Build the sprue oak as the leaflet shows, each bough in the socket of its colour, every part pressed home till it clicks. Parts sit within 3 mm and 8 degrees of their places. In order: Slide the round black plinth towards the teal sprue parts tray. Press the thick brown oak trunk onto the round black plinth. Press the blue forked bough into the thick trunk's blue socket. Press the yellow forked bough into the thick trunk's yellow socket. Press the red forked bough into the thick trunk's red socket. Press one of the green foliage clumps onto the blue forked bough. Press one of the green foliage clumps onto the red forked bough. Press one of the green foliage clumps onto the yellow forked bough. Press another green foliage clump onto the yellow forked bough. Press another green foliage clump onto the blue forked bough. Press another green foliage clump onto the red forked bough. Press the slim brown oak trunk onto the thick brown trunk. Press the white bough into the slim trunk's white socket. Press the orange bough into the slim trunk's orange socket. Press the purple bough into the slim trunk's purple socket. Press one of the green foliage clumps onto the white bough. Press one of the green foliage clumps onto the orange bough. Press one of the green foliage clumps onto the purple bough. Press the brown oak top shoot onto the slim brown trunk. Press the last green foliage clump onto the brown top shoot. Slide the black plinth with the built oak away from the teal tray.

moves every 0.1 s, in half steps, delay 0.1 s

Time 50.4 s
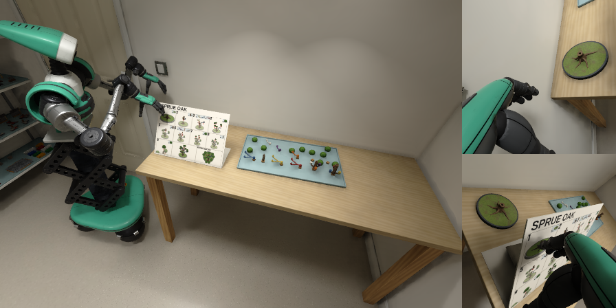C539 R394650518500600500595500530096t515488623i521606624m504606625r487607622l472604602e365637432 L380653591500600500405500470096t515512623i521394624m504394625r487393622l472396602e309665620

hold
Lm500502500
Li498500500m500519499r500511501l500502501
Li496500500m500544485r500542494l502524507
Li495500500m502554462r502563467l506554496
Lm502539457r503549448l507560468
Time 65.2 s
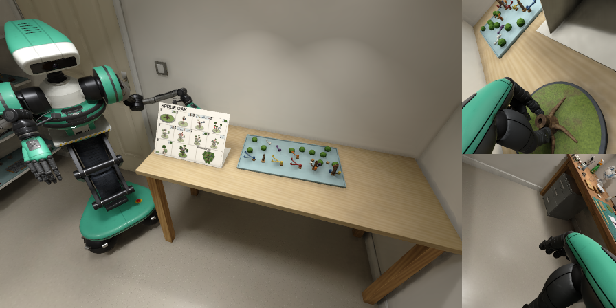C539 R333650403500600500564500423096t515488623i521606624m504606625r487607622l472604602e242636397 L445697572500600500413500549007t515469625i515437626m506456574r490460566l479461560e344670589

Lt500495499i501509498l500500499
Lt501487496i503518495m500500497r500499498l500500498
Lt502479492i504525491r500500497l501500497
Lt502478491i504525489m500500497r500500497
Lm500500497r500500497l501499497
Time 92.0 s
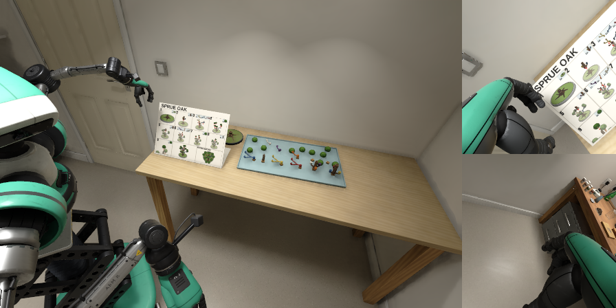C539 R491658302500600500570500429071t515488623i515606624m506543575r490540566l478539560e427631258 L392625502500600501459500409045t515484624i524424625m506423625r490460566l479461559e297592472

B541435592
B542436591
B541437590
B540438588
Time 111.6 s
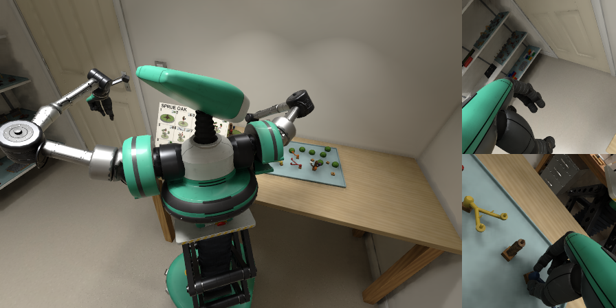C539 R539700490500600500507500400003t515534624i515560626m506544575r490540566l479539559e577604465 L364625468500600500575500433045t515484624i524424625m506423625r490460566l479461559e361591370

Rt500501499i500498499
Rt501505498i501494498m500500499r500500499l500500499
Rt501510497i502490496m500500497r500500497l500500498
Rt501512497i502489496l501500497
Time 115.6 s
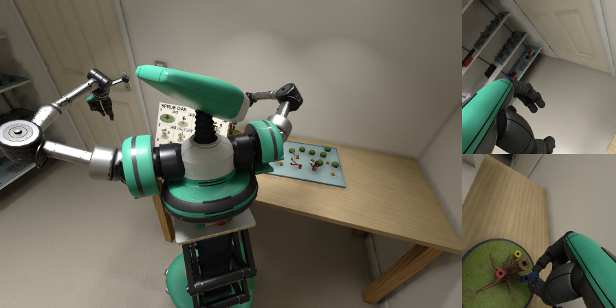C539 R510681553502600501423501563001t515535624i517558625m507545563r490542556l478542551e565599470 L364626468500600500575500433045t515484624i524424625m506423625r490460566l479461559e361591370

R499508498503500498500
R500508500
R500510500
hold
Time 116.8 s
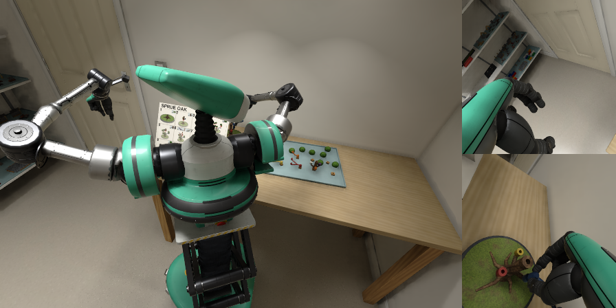C539 R510683553504600503423501563001t516535624i517558625m507545563r490543556l478542551e565599471 L364625468500600500575500433045t515484624i524424625m506423625r490460566l479461559e361591370

R500506500
R500510500
R500510500
R500508497
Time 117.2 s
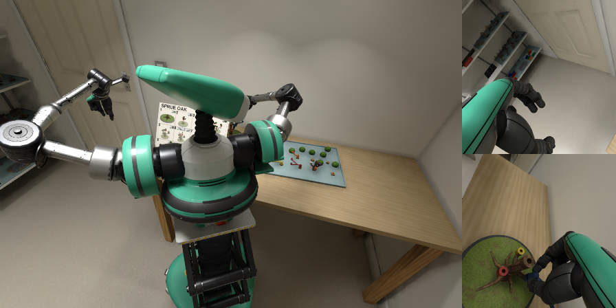C539 R510685553504600503423501563001t517535624i517558625m507545563r490543556l478542551e565600471 L364626468500600500575500433045t515484624i524424625m506423625r490460566l479461559e361591370

R500508497
R502510499
hold
hold
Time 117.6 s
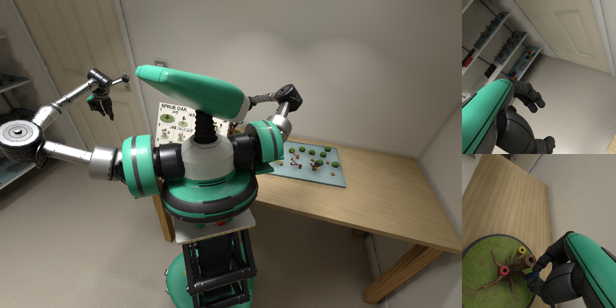C539 R510685553503600504423500563001t517536624i517558625m507545563r490543556l478542551e565601471 L364625468500600500575500433045t515484624i524424625m506423625r490460566l479461559e361591370

hold
R500502497
R500500497
hold
R499500498
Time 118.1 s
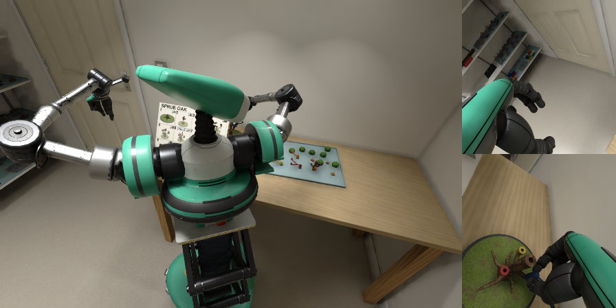C539 R510685553504600504423500563001t516536624i517558625m507545563r490543556l478542551e565600471 L364626468500600500575500433045t515484624i524424625m506423625r490460566l479461559e361591370

hold
hold
R502498499
Rt501510497
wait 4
R499496498
hold
hold
hold
Rt501508498i501491498
Rt500503499i500497499
R502498499t500499500i500501500
Rt500499500
Rt500498500i500501500
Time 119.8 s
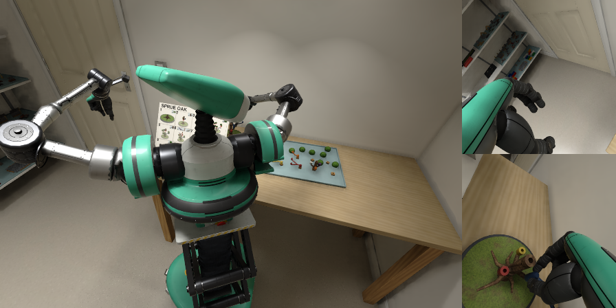C539 R510685552504600503423501563003t516534624i516560626m507545563r490543556l478542551e565600471 L364625468500600500575500433045t515484624i524424625m506423625r490460566l479461559e361591370

Rt500498500i500502500
R500500500t500495500i499505499m500500502r500499501l500499501
Rt500495500m500501504r500500503l500500503
Ri499503500m500500505r500499504l500499504
Rt499498500m500498507l501498506
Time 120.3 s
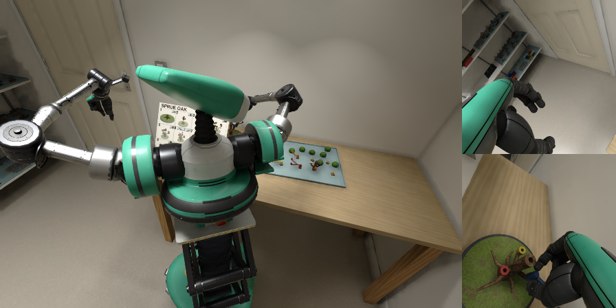C539 R510685552504600503423501563011t516529624i516565625m507546566r490543558l478542553e565600471 L364625468500600500575500433045t515484624i524424625m506423625r490460566l479461559e361591370

Rr500497504
Rm500499504r500498504l500500502
R500498500r500498503l500500502
R500490500m499500502r500500502
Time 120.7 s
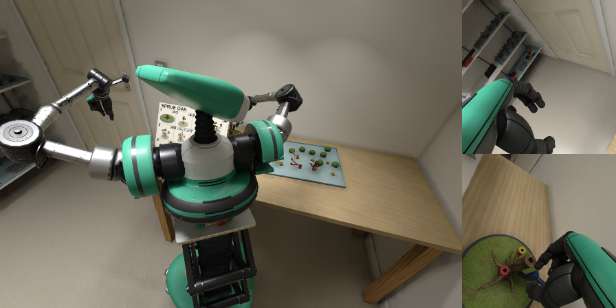C539 R510685552504600503423501563011t515528624i515566626m507543572r490540563l478540558e565600471 L364625468500600500575500433045t515484624i524424625m506423625r490460566l479461559e361591370

R500482500r500500502
R499472498m500500501l501499501
R499466498
R502466499r500501501
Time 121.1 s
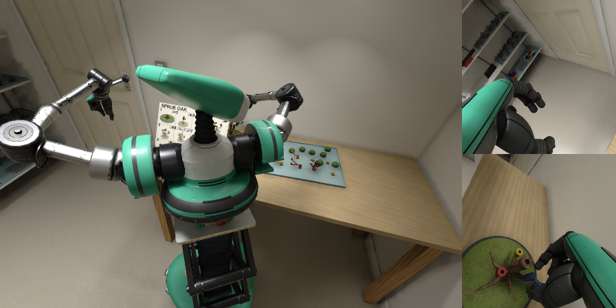C539 R510681552504600504423500563011t515528624i515566626m506543574r490540566l479539560e566598470 L364625468500600500575500433045t515484624i524424625m506423625r490460566l479461559e361591370

R502472499
hold
R500494500
hold
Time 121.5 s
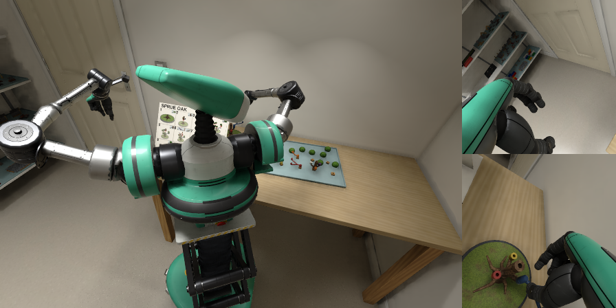C539 R510676552504600504423500563011t515528624i515566626m506543574r490540566l479539560e566596469 L364625468500600500575500433045t515484624i524424625m506423625r490460566l479461559e361591370

hold
R500486500498516501500
R500478503497530505500e494472492
R498494501497538505500e491476495
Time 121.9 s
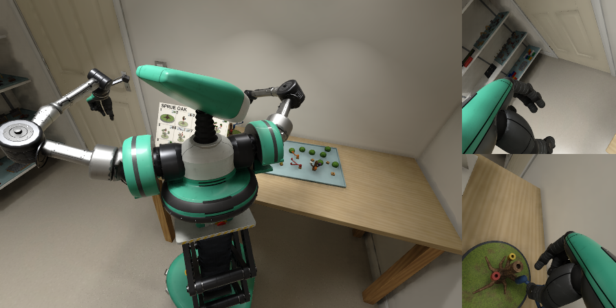C539 R510675553503600502427501569011t515528624i515566626m506543574r490540566l479539560e566595469 L364626468500600500575500433045t515484624i524424625m506423625r490460566l479461559e361591370

R499522498497534505500
R500524500498522504500
hold
hold
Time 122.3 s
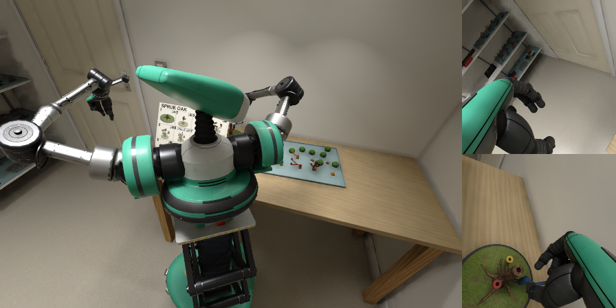C539 R510677553500600500442500582011t515528624i515566626m506543574r490540566l479539560e563591469 L364626468500600500575500433045t515484624i524424625m506423625r490460566l479461559e361591370

hold
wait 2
R502514499
R502528499
R502534499
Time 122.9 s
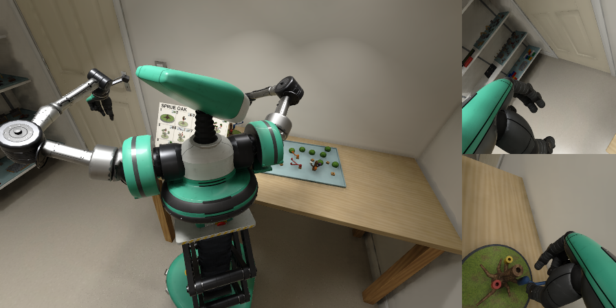C539 R510678553500600500442500581011t515528624i515566626m506543574r490540566l479539560e563592469 L364625468500600500575500433045t515484624i524424625m506423625r490460566l479461559e361591370

R500528500
R500522500
R500516500
hold
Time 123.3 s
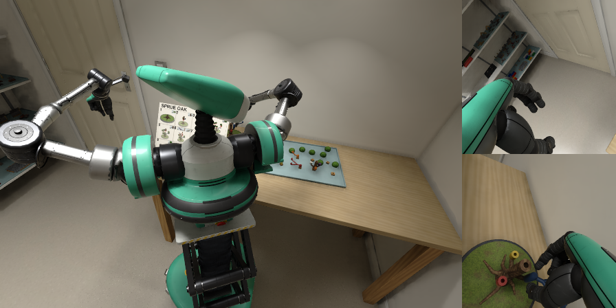C539 R510685552500600500442500581011t515528624i515566626m506543574r490540566l479539560e562595470 L364625468500600500575500433045t515484624i524424625m506423625r490460566l479461559e361591370

R502502499
hold
hold
Rt500503500i500497500
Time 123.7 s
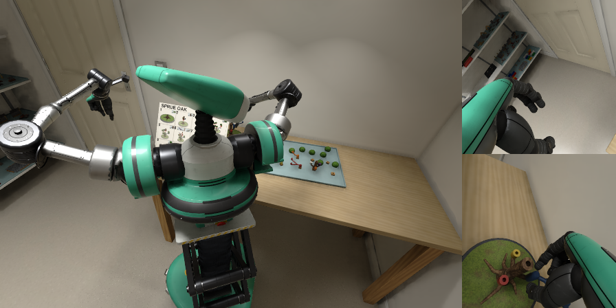C539 R510685552500600500442500581011t515528624i515566626m506543574r490540566l479539560e562595470 L364625468500600500575500433045t515484624i524424625m506423625r490460566l479461559e361591370

Rt500505500i500495500
R498498501i500494500
Rt500504500i501494500
Rt500504500i501494500
Rt500504500
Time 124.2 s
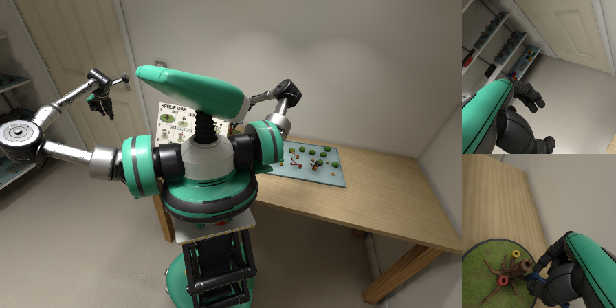C539 R510685553500600500442500581003t515533624i516559626m506543574r490540566l479539560e562595471 L364625468500600500575500433045t515484624i524424625m506423625r490460566l479461559e361591370

Rt500503499i500496498r500500499l500500499
Rt501507498i501492497m500500498r500500498l500500498
Rt501511496i502488495m500500497r500500497l500500497
Rm500500497r500500497l501500497
Rt501511497i502487496m500500497r500500497
Rt501511497i502488496m500500497r500500497l501501497
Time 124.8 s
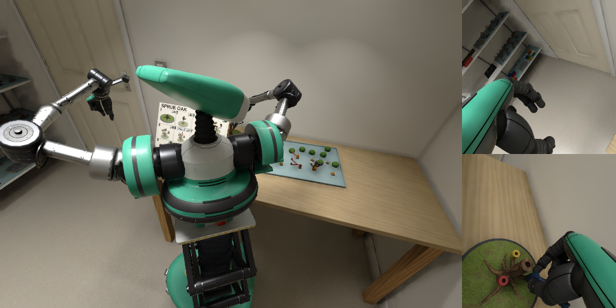C539 R510685553500600500442500581001t515535624i516558625m507543571r490540563l479539557e562595471 L364626468500600500575500433045t515484624i524424625m506423625r490460566l479461559e361591370

Rm500500497r500500497
hold
Rm500500497r500500497l500500498
hold
Rm500500497r499501498l500501498
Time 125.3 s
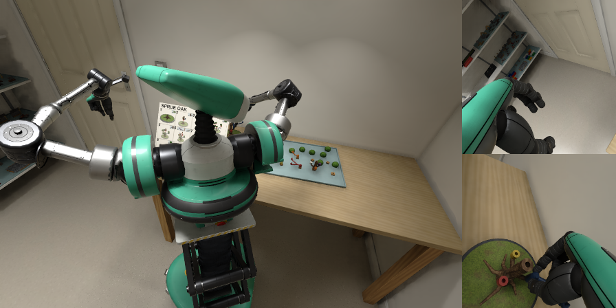C539 R510685553500600500442500581001t515535624i516558626m507544567r491540559l479540553e562595471 L364626468500600500575500433045t515484624i524424625m506423625r490460566l479461559e361591370

hold
Rm500501498r500501499l500501499
hold
Rm500501498r500501499l500501499
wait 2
Rr499501499
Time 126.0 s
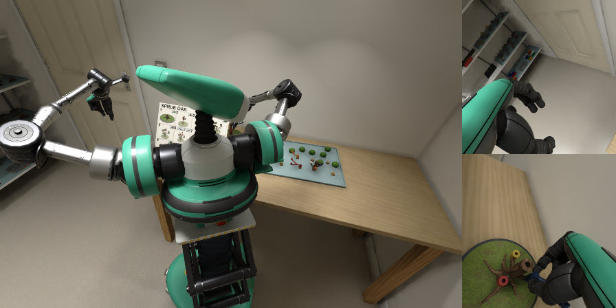C539 R510685553500600500442500581001t515535624i516558626m507545563r490543556l478542551e562595471 L364626468500600500575500433045t515484624i524424625m506423625r490460566l479461559e361591370

R502498499
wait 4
R500496500
hold
hold
hold
R500494497
R502490499
R500490500
hold
